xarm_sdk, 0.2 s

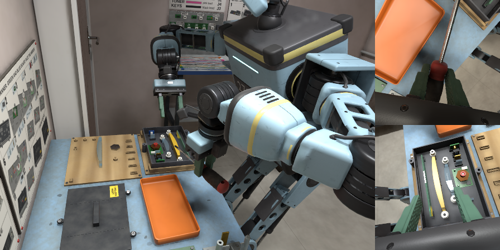R 364 -75 961, 2 65 -76, 100 -3 0, 54. L 357 238 963, -1 -13 -99, -91 -40 6, 27. Base. Camera 599 758 1399, -30 -82 -48, -95 29 9
right.set_servo_cartesian([363.5, -75.2, 961.3, 179.7, -40.3, 88.4])
right.set_gripper_position(417)
left.set_servo_cartesian([356.8, 237.6, 962.6, 176.4, -6.8, -65.8])
left.set_gripper_position(206)
base.move(0.0, 0.0, 0.0)

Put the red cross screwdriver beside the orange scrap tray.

right.set_servo_cartesian([363.4, -75.2, 961.4, 179.6, -40.2, 88.5])
left.set_servo_cartesian([348.9, 269.5, 946.7, 179.6, -2.2, -84.1])
left.set_gripper_position(0)
base.move(0.0, -0.1, 0.0)
